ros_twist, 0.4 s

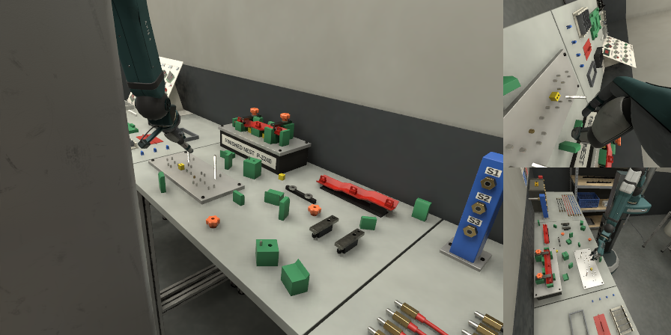R 493 -443 96, -3 -61 -79, 99 -11 5, 13, tips 15 27 124, 15 67 126, 7 43 71. Base. Camera -346 -64 445, 73 -54 -42, -58 -81 3

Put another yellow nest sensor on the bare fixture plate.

twist: {linear: {x: -0.117, y: -0.036, z: 0.058}, angular: {x: 0.37, y: -0.18, z: -0.52}}
gripper: {position: 0.016}
thumb: {thumb_x: 0.000, thumb_y: -0.004, thumb_z: 0.000}
index: {index_x: 0.000, index_y: 0.003, index_z: 0.000}
middle: {middle_x: 0.000, middle_y: 0.000, middle_z: 0.004}
cmd_vel: {linear: {x: 0.000, y: 0.000}, angular: {z: 0.000}}
